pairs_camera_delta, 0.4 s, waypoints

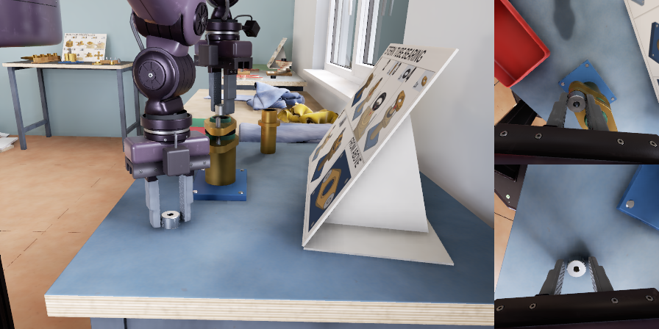R -115 75 586, -3 95 31, 87 -13 47, 36. L -47 -112 751, -2 95 31, 72 23 -65, 26. Base. Camera 273, 2 -95 -31

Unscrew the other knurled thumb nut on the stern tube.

R: position x=+0 y=+0 z=+0 rotation rx=+0.0 ry=+0.0 rz=-0.1 | L: position x=+0 y=+0 z=-1 rotation rx=+1.2 ry=-50.8 rz=-16.6 grip=-26 | base forward=+0 left=+0 turn_left=+0.0
